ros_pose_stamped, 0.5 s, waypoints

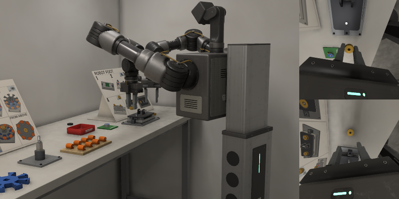R 559 -92 92, 0 1 -100, -77 -64 0, 47. L 452 148 100, 0 0 -100, -99 -14 0, 26. Base. Camera -976 1394 430, 71 -68 -15, -69 -72 -1
right_pose: {position: {x: 0.5593, y: -0.0925, z: 0.0920}, orientation: {x: -0.906, y: 0.423, z: 0.002, w: 0.003}}
right_gripper: {position: 0.0472}
left_pose: {position: {x: 0.4515, y: 0.1482, z: 0.0995}, orientation: {x: 0.755, y: -0.656, z: 0.002, w: 0.000}}
left_gripper: {position: 0.0262}
base: {forward: 0.0000, left: 0.0000, turn_left: 0.000}

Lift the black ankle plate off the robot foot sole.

right_pose: {position: {x: 0.5122, y: 0.0143, z: 0.0947}, orientation: {x: -0.838, y: 0.545, z: 0.000, w: 0.001}}
right_gripper: {position: 0.0532}
left_pose: {position: {x: 0.4228, y: 0.2010, z: 0.0518}, orientation: {x: 0.427, y: -0.904, z: 0.000, w: 0.000}}
left_gripper: {position: 0.0002}
base: {forward: 0.0000, left: 0.0000, turn_left: -0.001}
